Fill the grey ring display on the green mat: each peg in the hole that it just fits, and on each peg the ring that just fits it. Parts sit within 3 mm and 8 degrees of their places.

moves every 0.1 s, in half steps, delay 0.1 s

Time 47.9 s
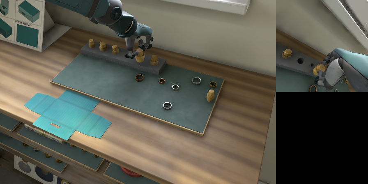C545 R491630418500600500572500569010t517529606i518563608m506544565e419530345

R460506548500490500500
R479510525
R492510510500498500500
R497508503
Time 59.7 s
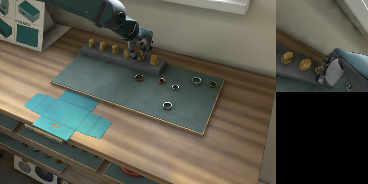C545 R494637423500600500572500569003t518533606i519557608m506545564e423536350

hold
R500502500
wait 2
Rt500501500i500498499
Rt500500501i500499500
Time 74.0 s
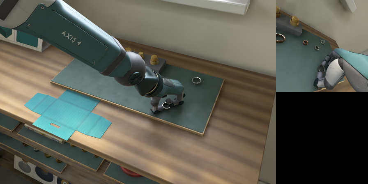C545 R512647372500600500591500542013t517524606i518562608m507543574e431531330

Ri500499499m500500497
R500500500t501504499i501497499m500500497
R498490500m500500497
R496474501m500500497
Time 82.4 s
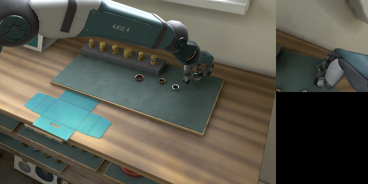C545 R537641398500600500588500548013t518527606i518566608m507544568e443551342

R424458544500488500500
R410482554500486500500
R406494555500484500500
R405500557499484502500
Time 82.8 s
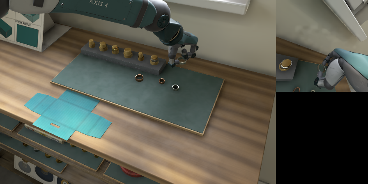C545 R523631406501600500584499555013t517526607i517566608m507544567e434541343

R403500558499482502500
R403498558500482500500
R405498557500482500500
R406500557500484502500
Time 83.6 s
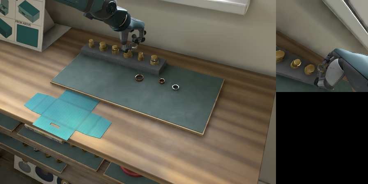C545 R487631427501600500568500573013t517526607i517566608m507544567e418531349

R489512507
hold
hold
hold
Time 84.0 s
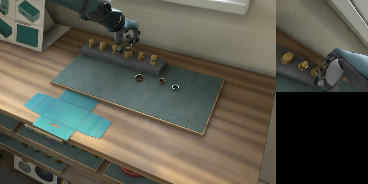C545 R483633429500600500567500574013t517526607i517566608m507544567e417532350

hold
R500506500
R498510500
R500514500
R500514500
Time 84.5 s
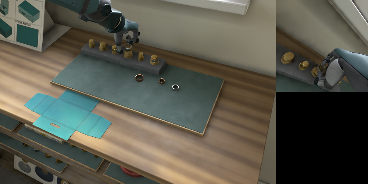C545 R483634429500600500567500574013t517526607i517566608m507544567e418532350

R502512500
hold
hold
hold
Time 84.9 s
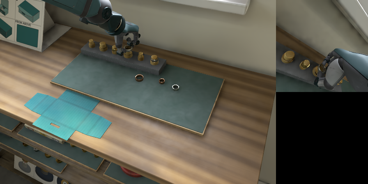C545 R483636429500600500567500574013t517527606i517566608m507544567e418533351

R500500498t500501499
R500498498i501496499
R497498497t500502499m500501499
Rt500501500
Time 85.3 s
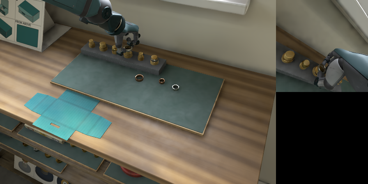C545 R483635429500600500567500574013t517527606i518566608m507544567e418533351

R498500499i500497499
R500502500t500500499m500500501
R500504500
R500504500
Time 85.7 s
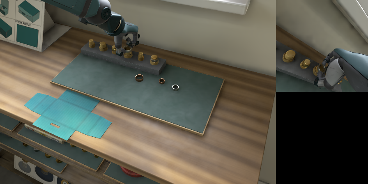C545 R483636429500600500567500574014t517526606i517566608m507544567e418533351

hold
hold
hold
R500504500
R500510500
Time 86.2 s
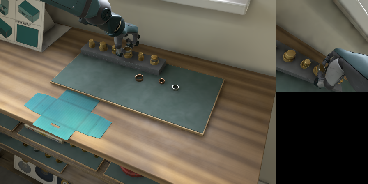C545 R483636429500600500567500574014t517526606i517566608m507544567e418533351

R498514500
R500512500
R500508498
R500504498
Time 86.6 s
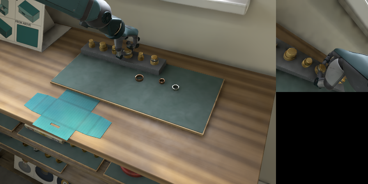C545 R483639429500600500567500574014t517526606i517565608m507544567e419534352

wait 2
Ri500498500
R500500500i500500501
Rt500498500i500502500
R500500498t500495502i500504500
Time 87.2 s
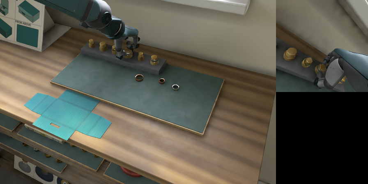C545 R483639429500600500567500574014t517526606i517566608m507544567e419534352

R503490495t499495500i499504499
R508476490500502500500t499498500i499504500m500500501
R527470473500506500500t500500499m500499504
R544474453500512500500m500499505
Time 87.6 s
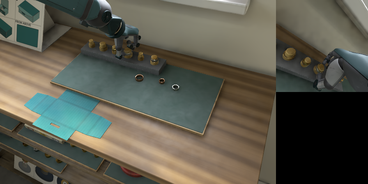C545 R483637428500600500567500574021t516521606i517571608m507544567e418533350

R561484436500516500500m500500505
R568492429500518500500
R569500424500518500500
R568502422500518500500
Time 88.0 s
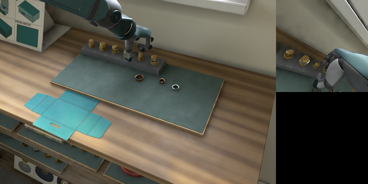C545 R494633416500600500574500567021t517522606i517572608m507544573e421531345

R563508426498516500500m500500501
R556518433498514500500
R540528454500510500500
R525530474
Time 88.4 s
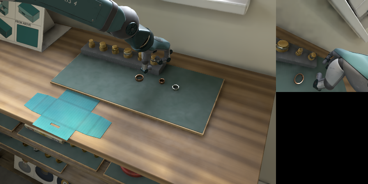C545 R507635402499600500582501558021t517522606i517572608m507544574e426532340

R511526487500502498500
R505518495
hold
R500504500
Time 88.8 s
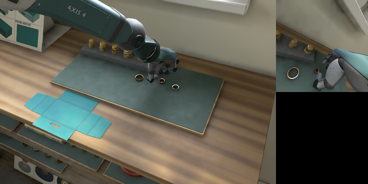C545 R510640399500600500583500556021t517522606i517572608m507544574e429534340

hold
hold
R500510502
R499522502
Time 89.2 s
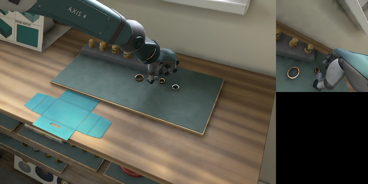C545 R510640398500600500583500556021t517522606i517572608m507544574e430535340

R499528502
R499526502500500500500
R500518502
R500510500
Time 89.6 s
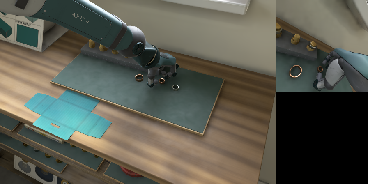C545 R510645399500600500583500556021t517522606i517572608m507544574e431537342

R500502500
hold
hold
R500502500t501505500i501495499
R500504500
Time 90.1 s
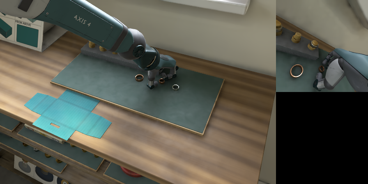C545 R510647399500600500583500556021t517522606i517572608m507544574e432538342

Ri501495500
Rt500502500i500495500
Ri500495500
Rt500502500i500495500
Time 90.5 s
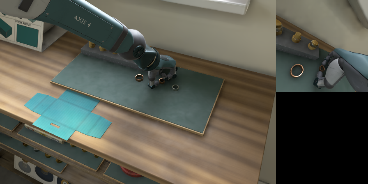C545 R510647399500600500583500556014t517526606i518566608m507544574e432538342

Rt500503500i500495500
Rt500504500i500495500
Rt500504500i500495500
Rt500499500i500499500
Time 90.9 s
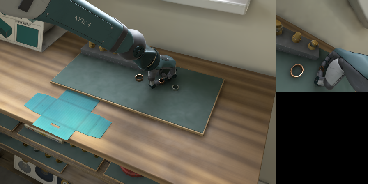C545 R510647399500600500583500556008t517529606i518560608m507544574e432538342

Rt500502499i500498499m500500498
Rm500500497
R500500498t501504499i501497499m500500497
R500486500i501496499m500500497
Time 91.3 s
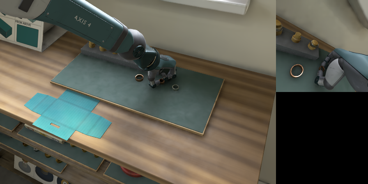C545 R510647399500600500583500556007t517530606i518560608m507544573e432538342

R500466502m500500497
R496436509500498500500m500500497
R487422524500496500500
R467434553500490500500m500500497
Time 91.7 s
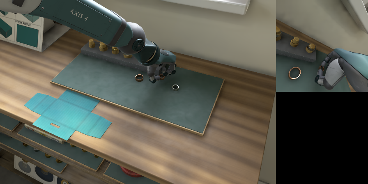C545 R510640400500600500583500556006t518531607i518560608m507544569e429535341

R450462577500484500500
R443486589500482500500
R446496587500482500500t499502498i500495497m500500498
R455502570500486500500
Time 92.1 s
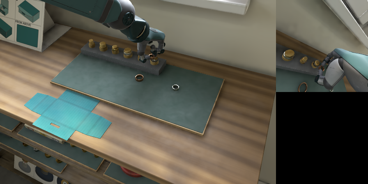C545 R502631411500600500578500563006t518531607i518560608m507544566e424532344

R467506551500490500500
R482510527
R494510510
R499506502
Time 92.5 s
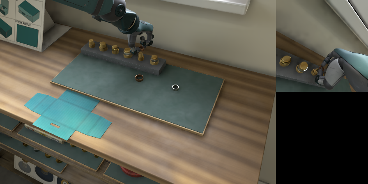C545 R494632424500600500572500570006t518531606i518560608m507544564e422534348

hold
hold
R500500500500500500500
hold
R500506498
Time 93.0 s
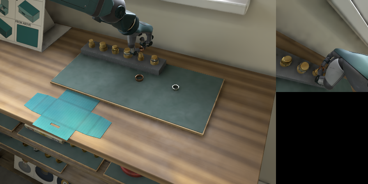C545 R494633424500600500572500570006t518531606i518560608m507544564e422534349

R499512496
R499514496
R500514498
R500510500
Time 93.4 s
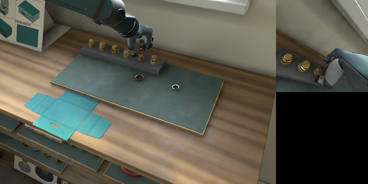C545 R494635424500600500572500570006t518531606i518560608m507544564e422535349

R500508500
hold
hold
hold
